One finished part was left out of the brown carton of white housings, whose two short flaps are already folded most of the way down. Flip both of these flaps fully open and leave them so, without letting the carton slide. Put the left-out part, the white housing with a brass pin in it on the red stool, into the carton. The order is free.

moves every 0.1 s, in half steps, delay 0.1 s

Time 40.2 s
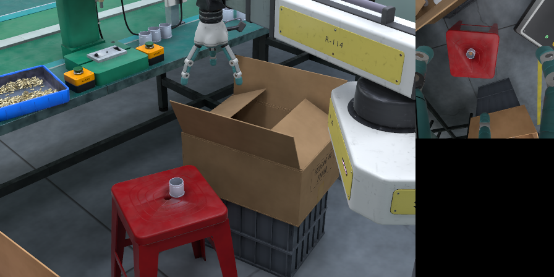C531 R500667602500600499496499400142t500418647i571541647m429541647e514606582

hold
R505500510506500502500t500504500i497498500m503498500
R515500529513500506500t500507500i494497500m506497500
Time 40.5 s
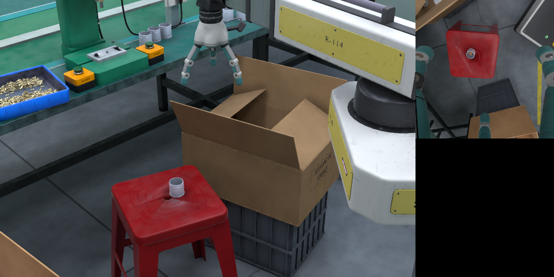C531 R501667602500600501496501400142t500419647i570540647m430540647e515606582

R528496552521500509500t500510500i492495500m508495500
R539492573528500511500t500504501i495497502m505497502
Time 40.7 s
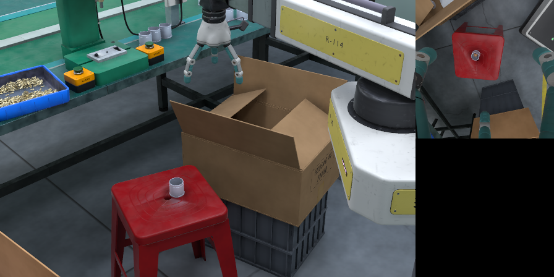C531 R503667608497600508495508400133t500425647i565537647m435537647e519606583

R543490588528502511500t500515503i479488504m521488504
R547488593527502510500t500498499i499500499m501500499
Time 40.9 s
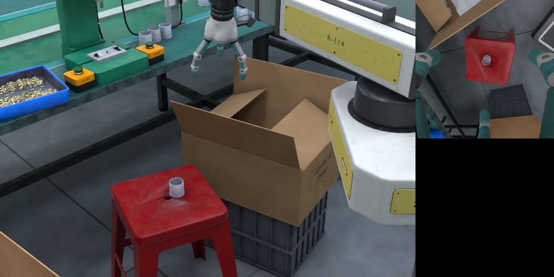C531 R507666617492598518494518402123t500429648i560534649m440534649e525606585

R547490597522500507500t500499499i502501498m498501498
R546490594516500505500t500501499i499500499m501500499
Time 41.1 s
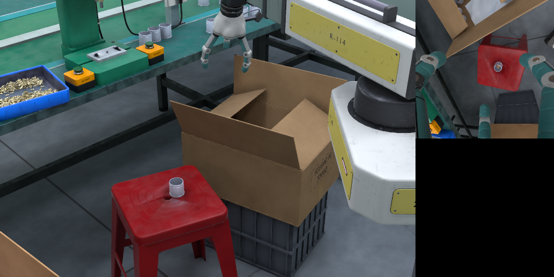C531 R512665627489596526494525403120t500429647i558533648m442533648e530606590

R545494596509500504500t500519501i478487500m522487500
R547496597t500504500i497498500m503498500
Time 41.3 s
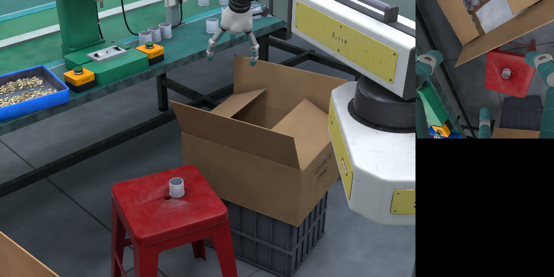C531 R517664638488595529493528404107t500436648i552530649m448530649e535606598

R546502599498502499500t500493499i509505498m491505498
R544506598493502496500t500488498i516509498
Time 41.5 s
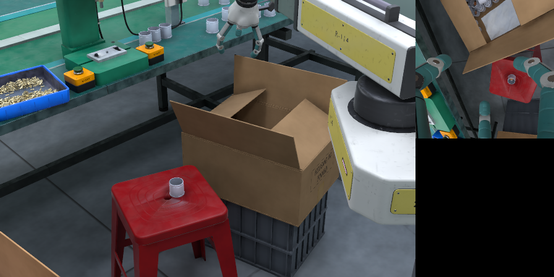C531 R522664648488595529493528404107t500436648i552530649m448530649e538606608

R543510599487502494500
R543510599481500492500m496502499
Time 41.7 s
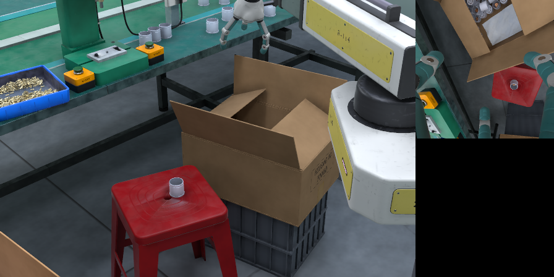C531 R526665659490596524493524403123t500430647i560535647m440535647e540606620

R543512599476500489500
R541510595472502489500
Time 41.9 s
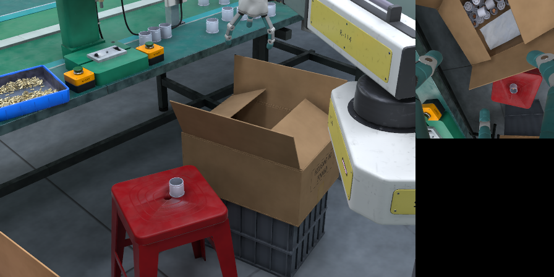C531 R531666669493598516494516401125t500429646i561535647m439535647e542606636

R533508581473502490500
R524502559479500491500
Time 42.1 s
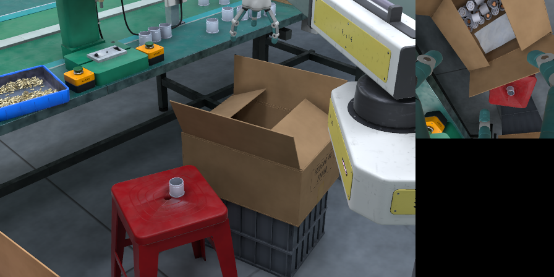C531 R535667678497600506493506400125t500429646i561535647m439535647e543606651

R514500530487500494500
R505500510495500497500
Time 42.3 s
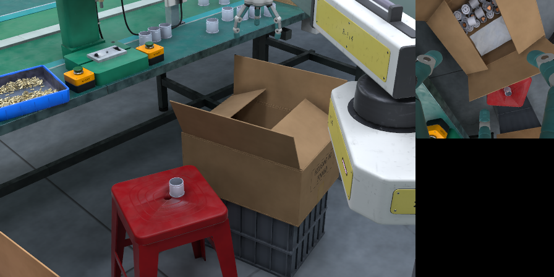C531 R536667682499600500494500400125t500429646i561535647m439535647e543606658

hold
hold
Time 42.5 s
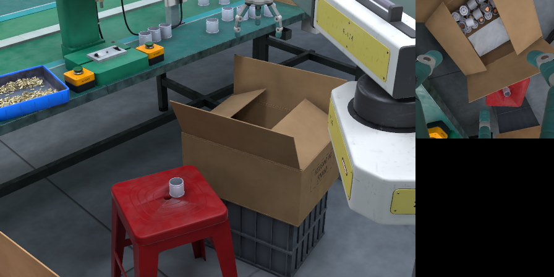C531 R536667682500600500494500400125t500429646i561535647m439535647e543606658

hold
R500502500
R500506500
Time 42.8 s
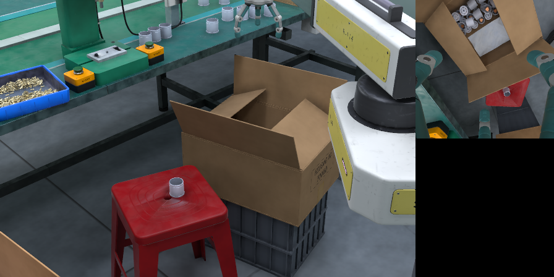C531 R536667682500600500494500400125t500429646i561535647m439535647e543606658

R500514500e499514502
R500524500e499524502
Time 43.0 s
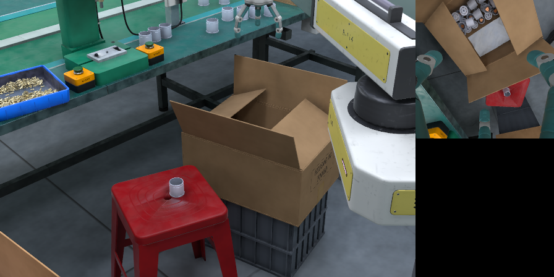C531 R536668682500600500494500400125t500429646i561535647m439535647e543607658

R498532499e499532502
R498538499e499538502
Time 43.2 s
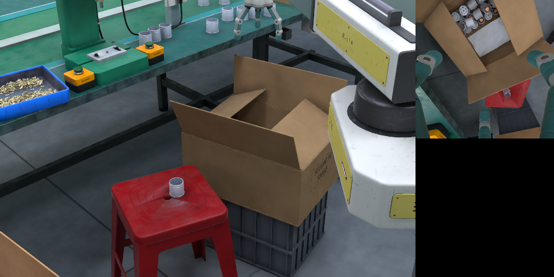C531 R536671682500600500494500400125t500429646i561535647m439535647e543610658

R500544500e499542502
R500550500e499544502
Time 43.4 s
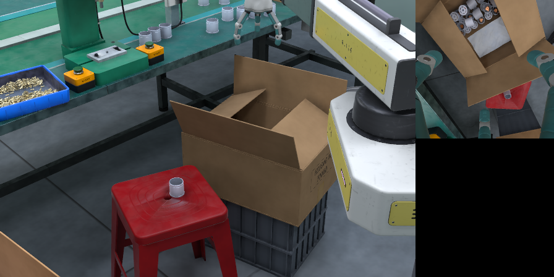C531 R536675682500600500494500400125t500429646i561535647m439535647e543615658

R500558500e499546502
R500558500e499546502
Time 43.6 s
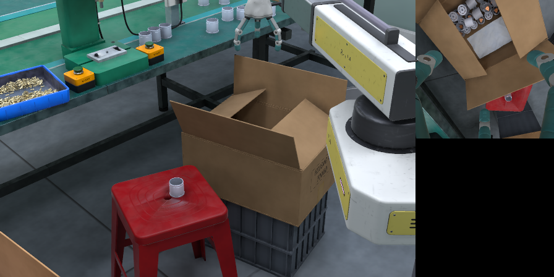C531 R536680682500600500494500400125t500429646i561535647m439535647e543620658

R500560500e499544502
R500558500e499544502
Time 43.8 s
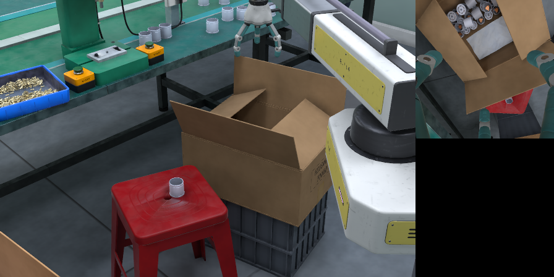C531 R536685682500600500494500400125t500429646i561535647m439535647e543625658

R500560500e499544502
R500558500e499546502
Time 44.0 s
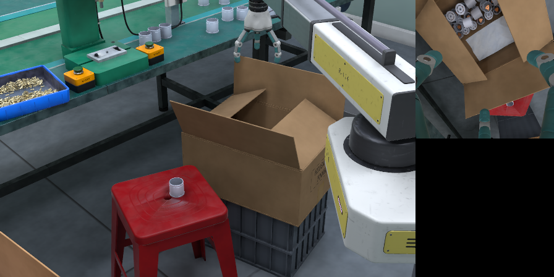C531 R536690682500600500494500400125t500429646i561535647m439535647e543630658

R500558500e499546502
R500558500e499546502
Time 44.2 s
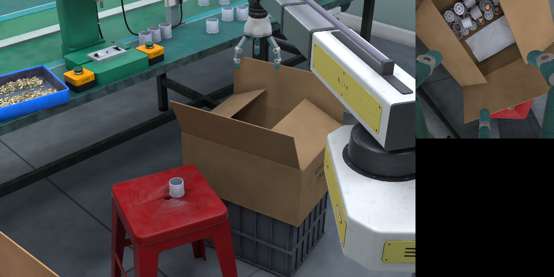C531 R536695682500600500494500400125t500429646i561535647m439535647e543635658

R500558500e499546502
R500558500e499546502
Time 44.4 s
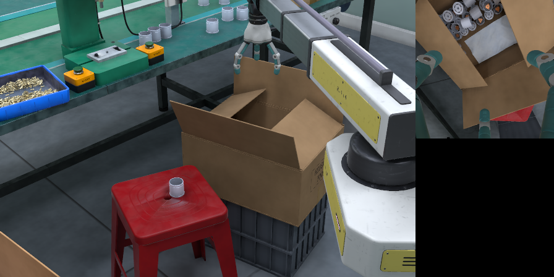C531 R536700682500600500494500400125t500429646i561535647m439535647e543640658

R500558500e499546502
R500560500e499546502
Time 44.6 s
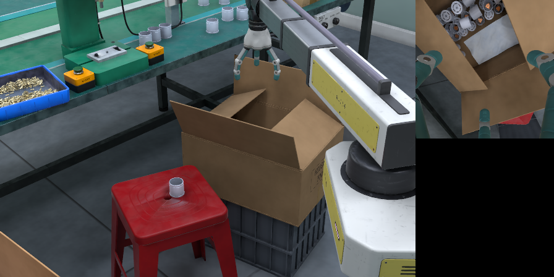C531 R536705682500600500494500400125t500429646i561535647m439535647e543645658

R500560500e499546502
R500560500e499546502
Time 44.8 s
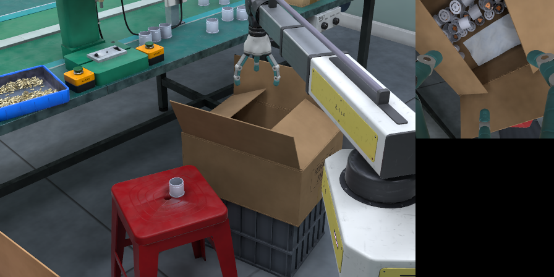C531 R536710682500600500494500400125t500429646i561535647m439535647e543650658

R500556500e499546502
R500556500e499546502
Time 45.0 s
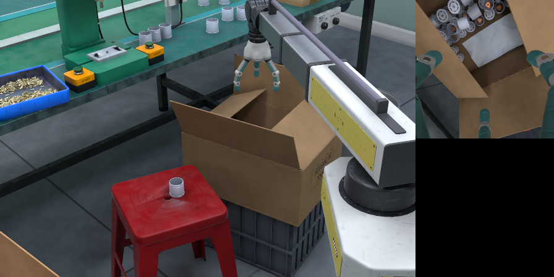C531 R536715682500600500494500400125t500429646i561535647m439535647e543655658

R500560500e499546502
R500558500e499546502
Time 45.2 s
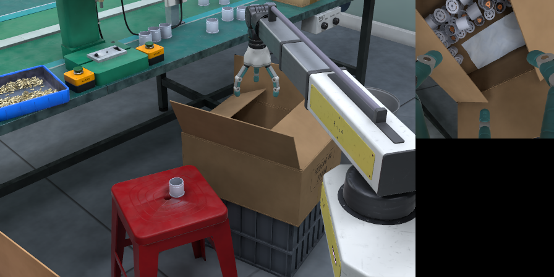C531 R536720682500600500494500400125t500429646i561535647m439535647e543660658

R500558500e499546502
R500558500e499546502
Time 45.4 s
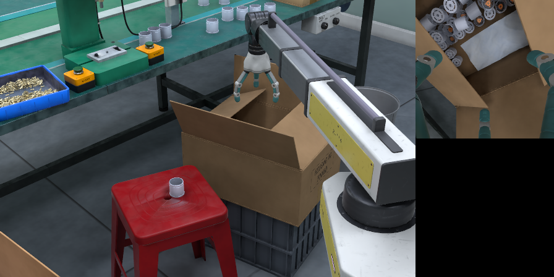C531 R536725682500600500494500400125t500429646i561535647m439535647e543665658

R500558500e499546502
R500558500e499546502
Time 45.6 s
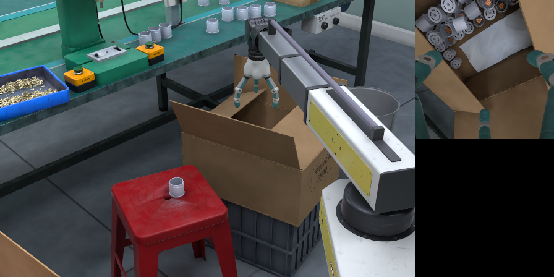C531 R536730682500600500494500400125t500429646i561535647m439535647e543670658

R500558500e499546502
R500558500e499546502
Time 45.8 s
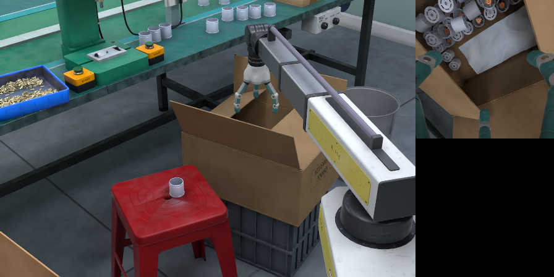C531 R536735682500600500494500400125t500429646i561535647m439535647e543675658

R500558500e499546502
R500558500e499546502
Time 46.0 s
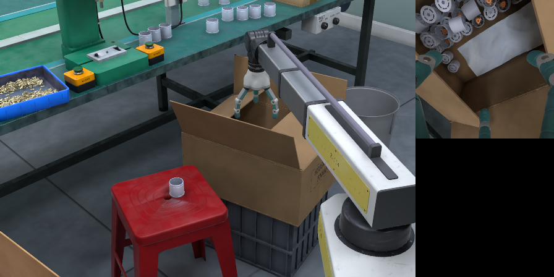C531 R536740682500600500494500400125t500429646i561535647m439535647e543680658

R500554500e500546500
R500548500e500546500
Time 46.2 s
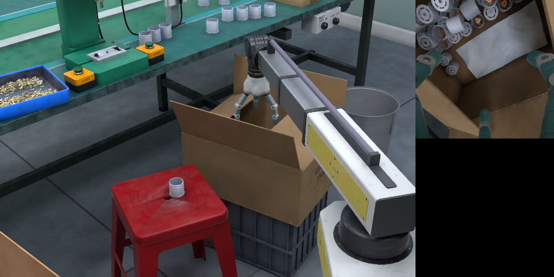C531 R536745682500600500494500400125t500429646i561535647m439535647e543685658

R500538500e500538500
R500526500e500526500
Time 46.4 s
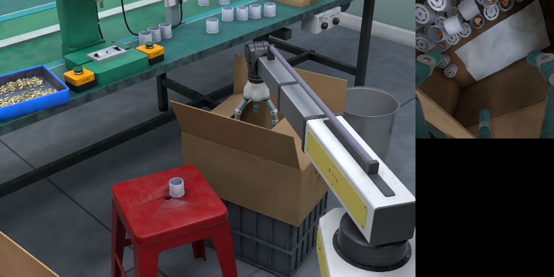C531 R536750682500600500494500400125t500429646i561535647m439535647e543690658

R500512500e500514500
R500504500
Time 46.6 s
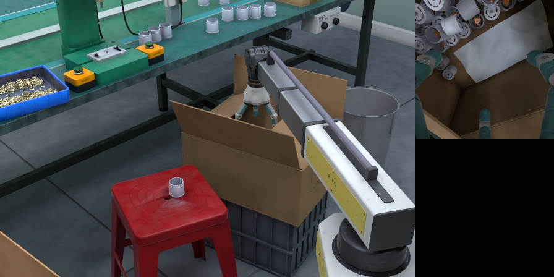C531 R536753682500600500494500400125t500429646i561535647m439535647e543691658

hold
hold
hold
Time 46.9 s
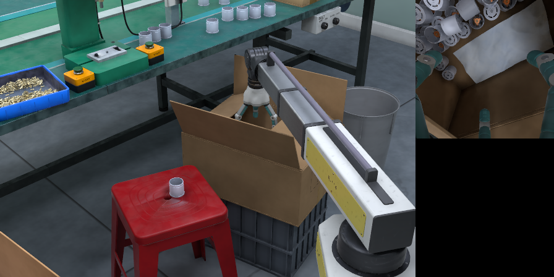C531 R536753682500600500494500400125t500429646i561535647m439535647e543691658

R506500494494500491500
R514500490489500483500
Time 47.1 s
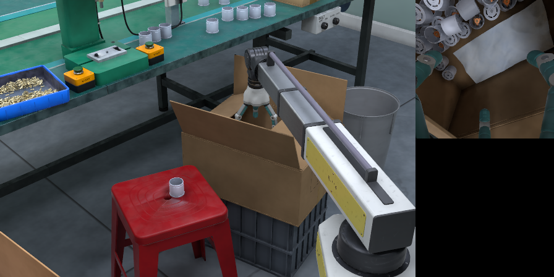C531 R537753681502600499494499400125t500429646i561535647m439535647e542691659

R520496487485502476500
R528490482481504471500
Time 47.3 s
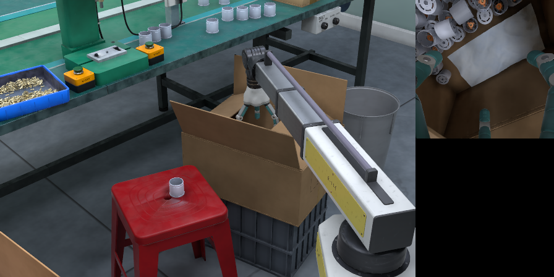C531 R539752680510599493493494400125t500429646i561535647m439535647e540691660

R537484479480506468500
R547480476482508469500
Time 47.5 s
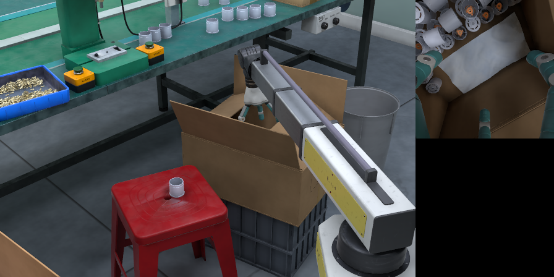C531 R543751678521597486490488401125t500429646i561535647m439535647e537691663

R564484468488512478500
R580490457497514486500
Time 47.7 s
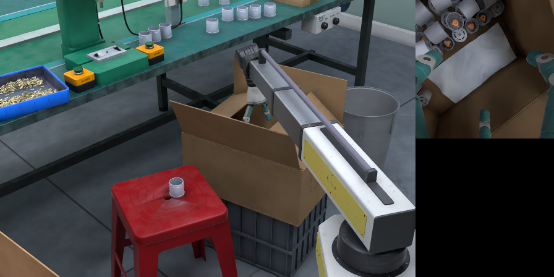C531 R550749674529594480485484402125t500429646i561535647m439535647e538691663

R590494449503514492500i501501499
R589498448503514495500
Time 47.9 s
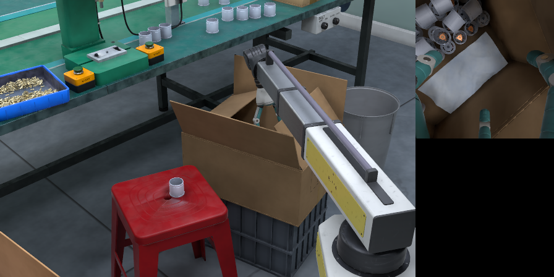C531 R559748669531593480479486403125t500429646i561535647m439535647e546691658

R590500449504514498500
R589502451504514498500
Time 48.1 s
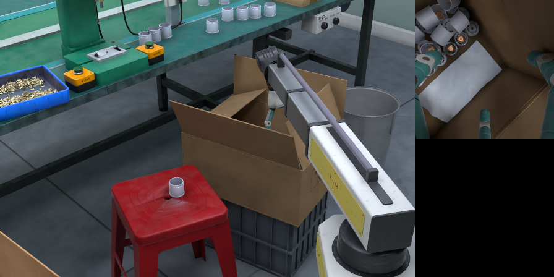C531 R569748664531593479474487404125t500429646i561536646m439535647e555691652

R589504451508514503500
R589510451513514509500
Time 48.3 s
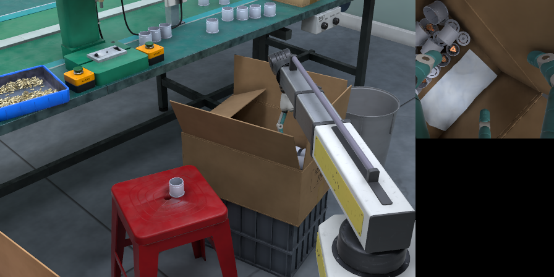C531 R578749659529593480469489406125t500429646i561536646m439535647e564691647

R585514453519514519500
R578516457522514524500i502500500
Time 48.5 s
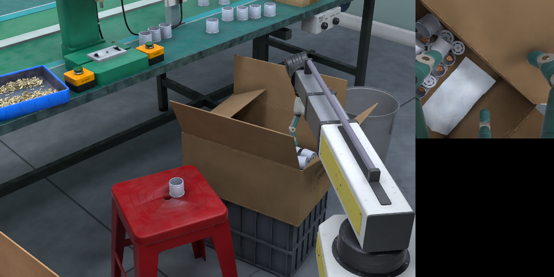C531 R587750654522596485464493407125t500429646i561536646m439535647e576691639

R569514464521512526500
R557510468520510525500i500500501
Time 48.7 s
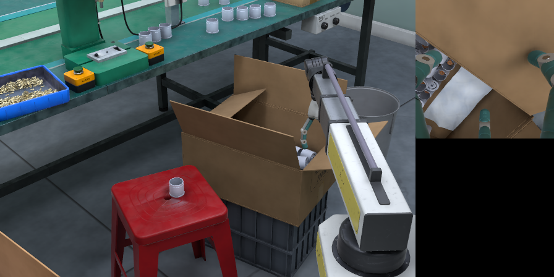C531 R594752650512599492460497408126t500429646i562536646m439535647e587691630

R543504478516508520500i499500500
R523500486510508514500
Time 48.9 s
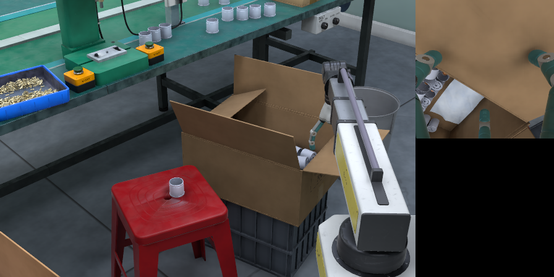C531 R599753647504600498457499409126t500429646i562536647m439535647e595691624

R491500506505510508500
R460500524502516504500
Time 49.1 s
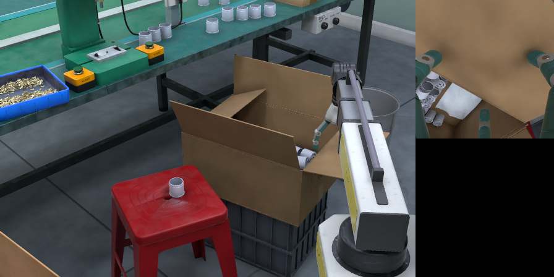C531 R599753647501600499454500411126t500429646i561536646m439535647e597691623

R431500541502522501500
R414500549502526501500
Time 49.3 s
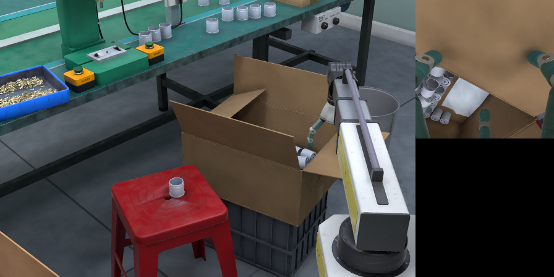C531 R592753652500600500448500415126t500429646i561536646m439535647e591691627

R406500553502526504500
R405500551501526506500
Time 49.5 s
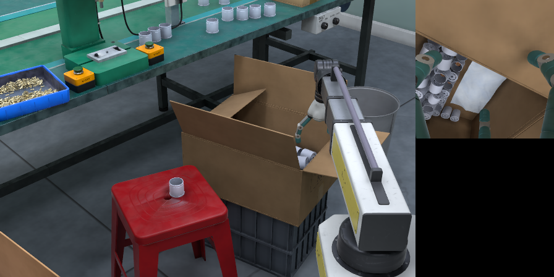C531 R582753657499600501440500420126t500429646i561536646m439535647e583691632

R404500549503526507500
R403500547503524507500
